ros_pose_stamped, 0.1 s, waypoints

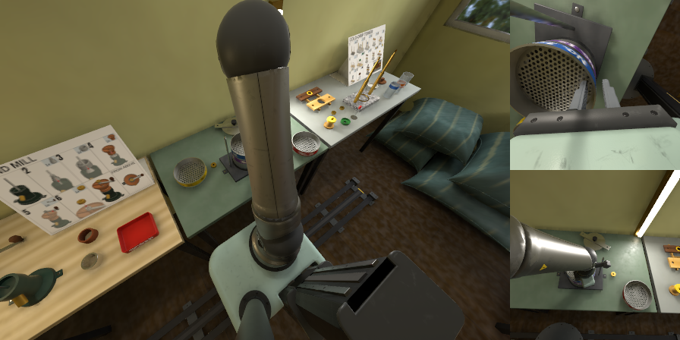R 385 -187 123, 0 0 -100, -94 -35 0, 26. Camera -10 110 731, 45 -31 -84, -57 -82 0
pose: {position: {x: 0.3852, y: -0.1875, z: 0.1230}, orientation: {x: -0.821, y: 0.570, z: -0.001, w: 0.001}}
gripper: {position: 0.0256}

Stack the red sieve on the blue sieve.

pose: {position: {x: 0.3829, y: -0.1949, z: 0.1549}, orientation: {x: -0.822, y: 0.570, z: 0.000, w: 0.000}}
